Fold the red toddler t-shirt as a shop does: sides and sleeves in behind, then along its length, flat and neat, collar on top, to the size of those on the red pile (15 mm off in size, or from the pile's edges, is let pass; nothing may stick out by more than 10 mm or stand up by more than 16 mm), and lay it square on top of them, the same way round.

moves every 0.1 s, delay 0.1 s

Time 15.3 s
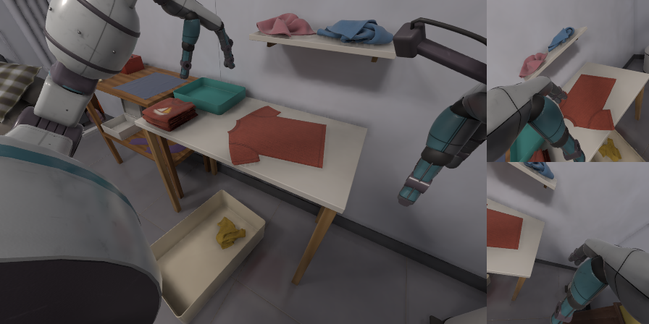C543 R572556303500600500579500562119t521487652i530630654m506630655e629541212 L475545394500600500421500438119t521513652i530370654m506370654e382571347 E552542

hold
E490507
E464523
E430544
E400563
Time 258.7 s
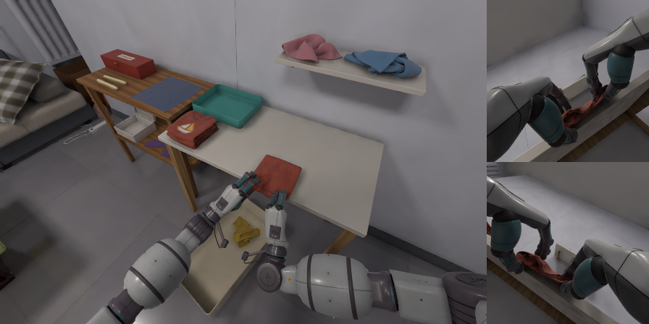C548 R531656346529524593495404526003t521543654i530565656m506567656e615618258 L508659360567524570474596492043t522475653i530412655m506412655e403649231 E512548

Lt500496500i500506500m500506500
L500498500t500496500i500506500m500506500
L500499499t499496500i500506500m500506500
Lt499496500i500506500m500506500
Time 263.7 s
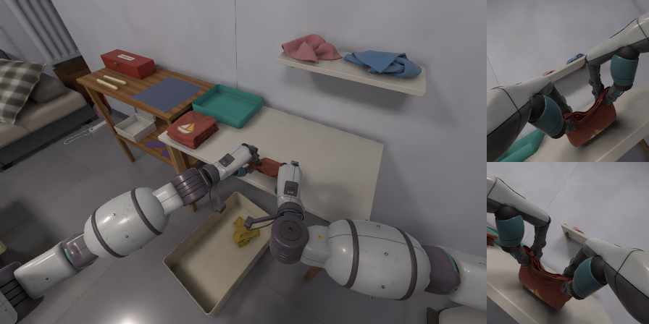C548 R534630351515570570520429567002t521543654i530565656m506566656e630602259 L510631365554570547451571450001t521459654i531437655m506437655e373625263 E512548

R504484507490500506500 L504484507490501506500
R505482508489500506500 L504483508489500507500
R505482508488500507500 L504483508489500507500
R506481509488500507500 L504482508488500508500e501467540
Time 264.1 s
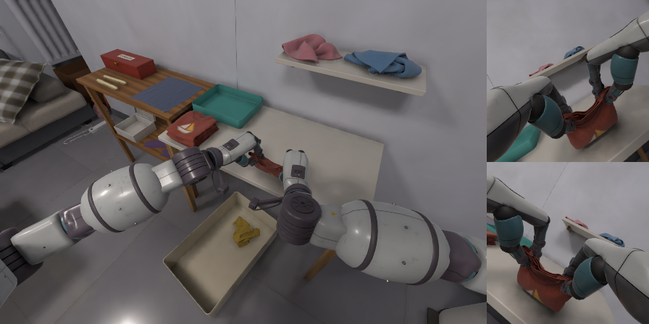C548 R535624353509581559525441577002t521543654i530565656m506566656e633596261 L511625368547580536445559441001t521459654i531438655m506437655e371614278 E512548

R506481509487500507500 L504481509487501508500
R506481509487500508500e507479507 L505481510487501508500
R506482509487500508500e507480507 L505483510487500508500
R506481509487500508500e506481507 L505482509487500508500
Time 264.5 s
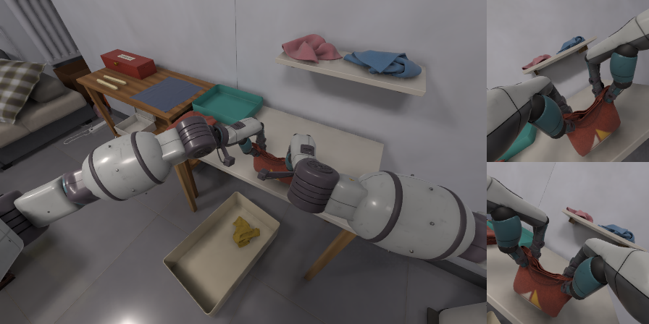C548 R537617356500590543531459586002t521543654i530564655m506566655e636589263 L513618371538590521440541432001t521459654i531438655m506438655e373601294 E512548

R506481508487500507500e504483507 L504481508487500508500
R505479507489500507500e503483507 L504479508488500507500
R504478506490500506500e503484507 L504478506490500506500
R503477505492500505500e502485507 L503477505492501505500
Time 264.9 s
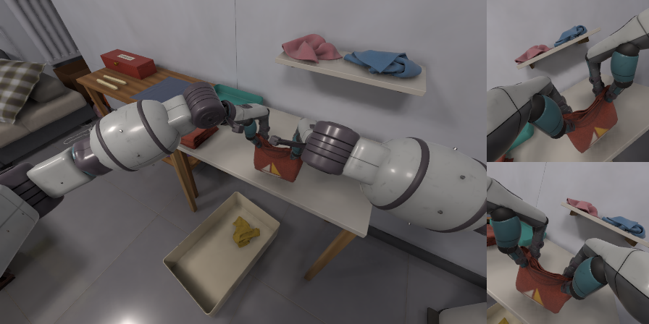C548 R539609359490596527534478592002t521542654i530564655m506566655e638581266 L514610374528596504437522426001t521459654i531438655m506438655e379593306 E512548

R502476504493500504500 L502476504493501505500
R502478503493500504500 L501478503494500504500
R502479503494500504500 L501479503494500504500
R502482502495500503500 L501482502495500503500
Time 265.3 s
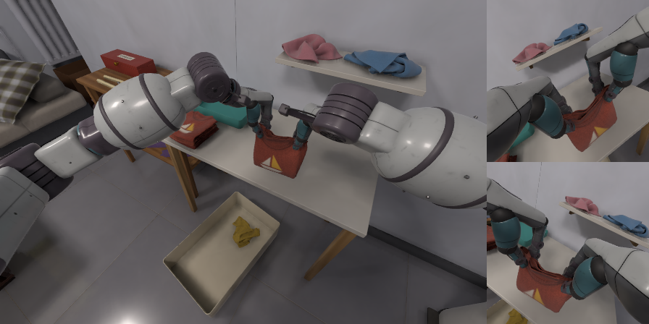C548 R540600360484597516535490593002t521542654i530564655m506566655e638576269 L515601375523597495435511425001t521459654i531438655m506438655e384586314 E512548

R501485502496500502500 L502484502496500502500
R500491501 L501491501
hold
L499500500500500501500
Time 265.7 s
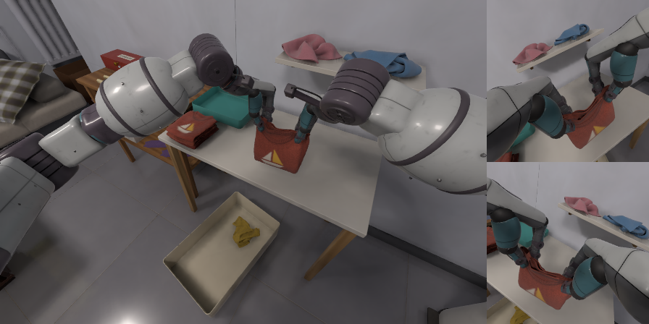C548 R540595360482598512535495594002t521542654i530564655m506566655e638573271 L515596375520597490435506424001t521459654i530438655m506438655e388582318 E512548

R500500500
hold
hold
hold
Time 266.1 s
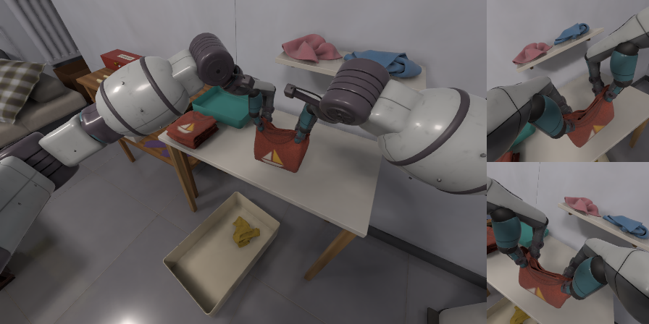C548 R540595360482598512535495594002t521542654i530564655m506566655e638573271 L515596375519598490435505424001t521459654i530438655m506438655e388582318 E512548

hold
hold
hold
B501503499
B501506498
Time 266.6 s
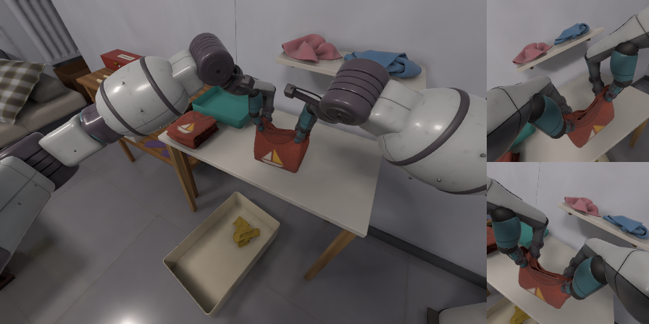C548 R540595360482598512535495594002t521542654i530564655m506566655e638573271 L515596375519598490435505424001t521459654i530438655m506438655e388582318 E512548

B501507498
hold
B501502500
hold
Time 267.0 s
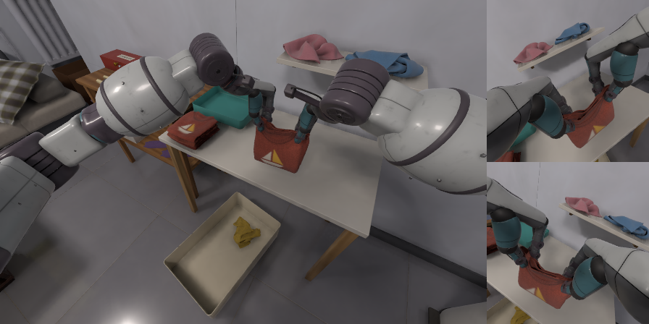C548 R540595360482598512535495594002t521542654i530564655m506566655e638573271 L515596375520598490435505424001t521459654i530438655m506438655e388582318 E512548

B501502499
B501504499
B501505499
B501506499
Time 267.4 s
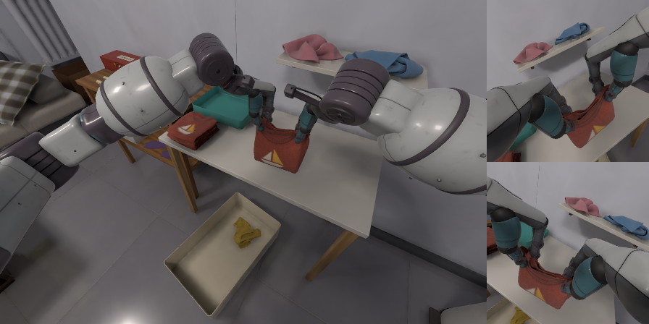C548 R540595361482598512535495594002t521542654i530564655m506566655e637573271 L515596375519598490435505424001t521459654i530438655m506438655e387582318 E512548

B501507498
B501508497
B502508497
B502509498
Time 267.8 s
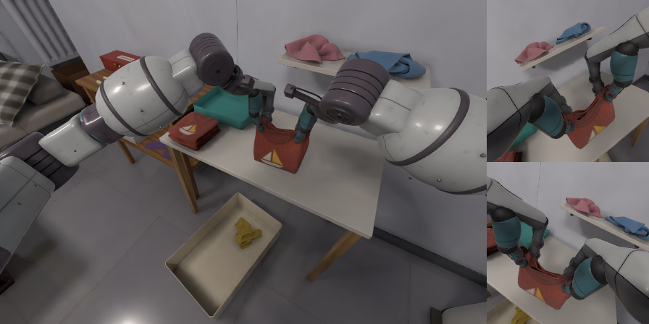C548 R540595360482598512535495594002t521542654i530564655m506566655e638573271 L515596375519598490435505424001t521459654i530438655m506438655e388582318 E512548

B502509498
B502510497
B502510497
B502511497
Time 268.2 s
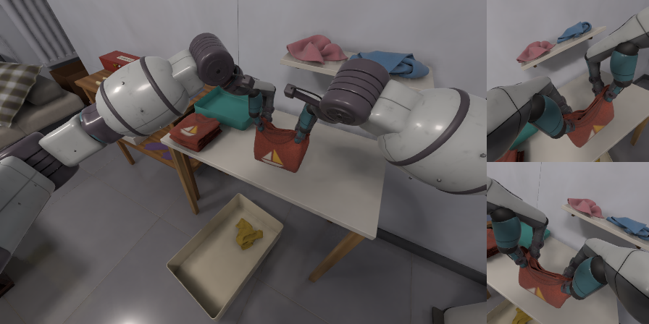C548 R540595360482598512535495594002t521542654i530564655m506566655e638573271 L515596375519598490435505424001t521459654i530438655m506438655e388582318 E512548

B502511497
B503511497
B503511497
B502511497
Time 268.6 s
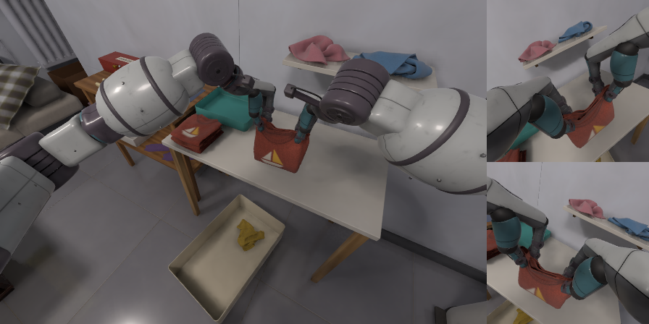C548 R540595360482598512535495594002t521542654i530564655m506566655e637573271 L515596375519598490435505424001t521459654i530438655m506438655e388582318 E512548

B502510497
B502510498
B502510498
B502509497
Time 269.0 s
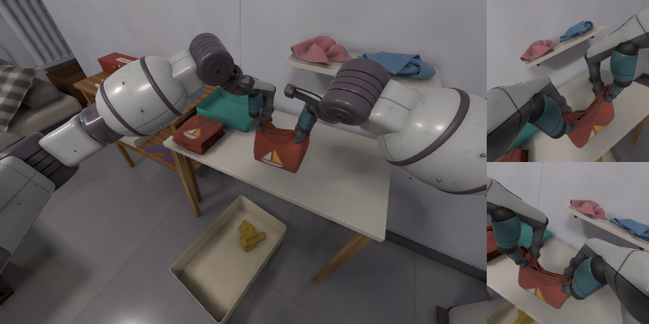C548 R540595361482598512535495594002t521542654i530564655m506566655e638573271 L515596375519598490435505424001t521459654i530438655m506438655e388582318 E512548

B502508497
B502508498
B501507499
B501506498
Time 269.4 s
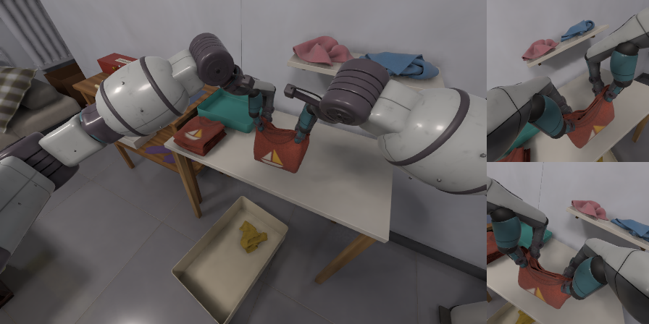C548 R540595360482598512535495594002t521542654i530564655m506566655e638573271 L515596375519598490435505424001t521459654i530438655m506438655e388582318 E512548

B501505498
B501505499
B501504500
hold
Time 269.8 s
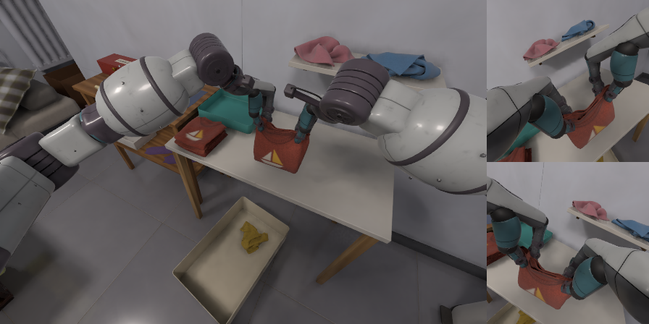C548 R540595360482598512535495594002t521542654i530564655m506566655e638573271 L515596375519598490435505424001t521459654i530438655m506438655e388582318 E512548

hold
hold
B500501499
hold
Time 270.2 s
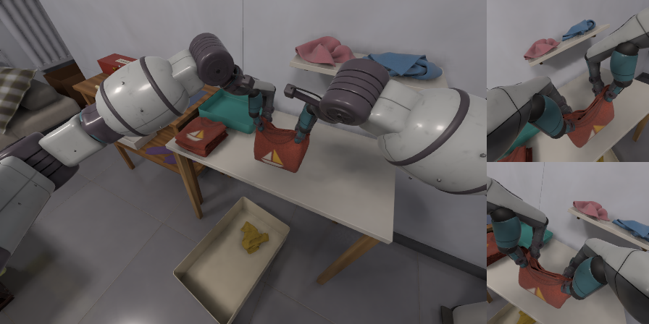C548 R540595360482598512535495594002t521542654i530564655m506566655e638573271 L515596375520598490435505424001t521459654i530438655m506438655e388582318 E512548

hold
B500501500
B501502500
B501503499
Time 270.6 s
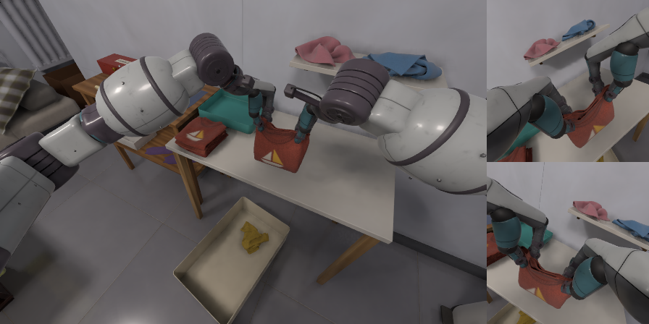C548 R540595360482598512535495594002t521542654i530564655m506566655e638573271 L515596375519598490435505424001t521459654i530438655m506438655e388582318 E512548

hold
B500503499
B501503499
B501504499
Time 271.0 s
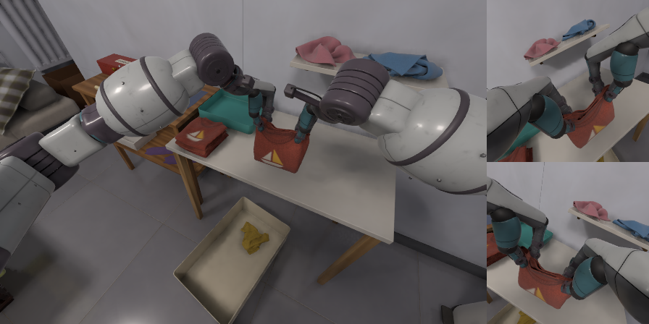C548 R540595360482598512535495594002t521542654i530564655m506566655e638573271 L515596375519598490435505424001t521459654i530438655m506438655e388582318 E512548

B501504499
B501504499
B501504499
B501504499
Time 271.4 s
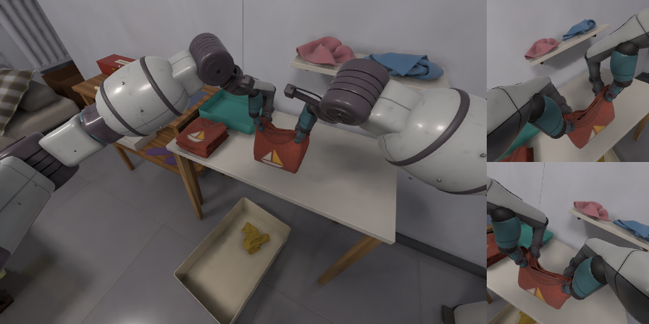C548 R540595360482598512535495594002t521542654i530564655m506566655e638573271 L515596375519598490435505424001t521459654i530438655m506438655e388582318 E512548

B501505499
B501505499
B501505498
B501505498
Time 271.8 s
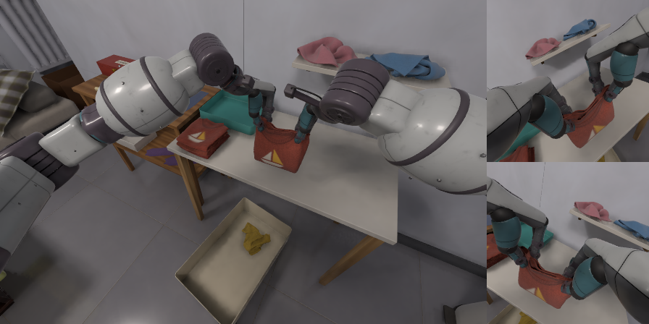C548 R540595360482598512535495594002t521542654i530564655m506566655e638573271 L515596375519598490435505424001t521459654i530438655m506438655e388582318 E512548

B501505498
B501506499
B500499500
hold
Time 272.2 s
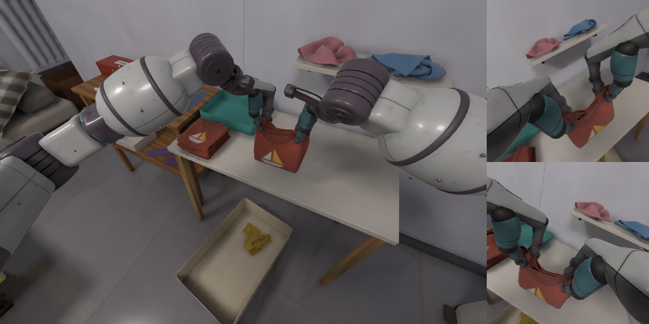C548 R540595360482598512535495594002t521542654i530564655m506566655e638573271 L515596375519598490435505424001t521459654i530438655m506438655e388582318 E512548

hold
hold
hold
hold
